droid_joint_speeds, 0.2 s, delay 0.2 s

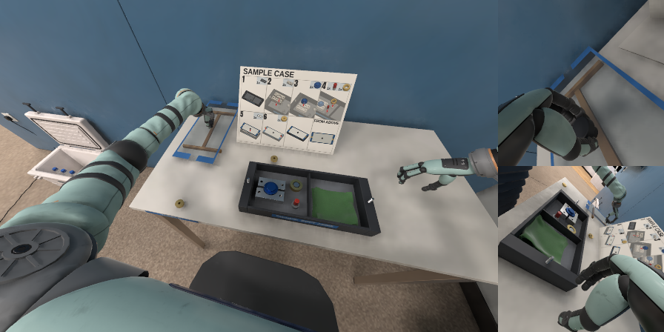R joints 29 64 -7 90 132 -105 -26, 458 -367 981, 0 0 -100, 26 97 1, 43, tips 13 12 105, 18 67 105, 3 67 105. L joints 55 42 -33 53 64 -64 36, 673 362 889, 0 0 -100, -99 -10 0, 18, tips 12 -23 104, 19 -56 105, 4 -52 104. Torso joints 281. Base. Head 14 49. Camera 115 19 1400, 57 16 -80, 25 -97 -2

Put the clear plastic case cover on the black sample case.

[0.00, 0.00, 0.00, 0.00, 0.00, 0.00, 0.00, 0.46, 0.000, 0.000, 0.000, 0.000, 0.000, 0.000, 0.000, 0.000, 0.000, 0.03, 0.08, 0.04, 0.15, 0.07, -0.19, 0.10, 0.96, 0.000, 0.000, 0.000, 0.000, 0.000, 0.000, 0.000, 0.000, 0.000, 0.000, 0.000, 0.000, 0.00, 0.00, 0.00]
